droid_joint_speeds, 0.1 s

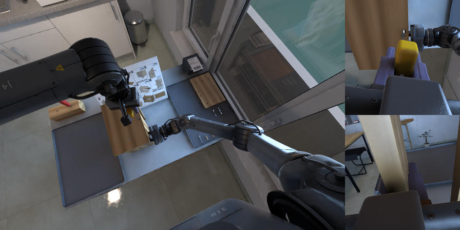R joints 25 18 -64 61 -33 43 9, 389 89 191, 2 100 -1, 100 -2 0, 20. L joints 109 14 -110 100 -72 15 160, 458 40 436, 0 0 -100, -26 -97 0, 26. Torso joints 656. Base. Camera 209 -21 962, 30 -13 -94, -40 -92 0

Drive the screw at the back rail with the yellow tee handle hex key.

[0.00, 0.00, 0.00, 0.01, 0.00, 0.00, 0.00, 1.00, -0.01, 0.00, 0.01, 0.00, -0.01, -0.01, 0.05, 1.00, -0.001, 0.000, 0.000, 0.00]
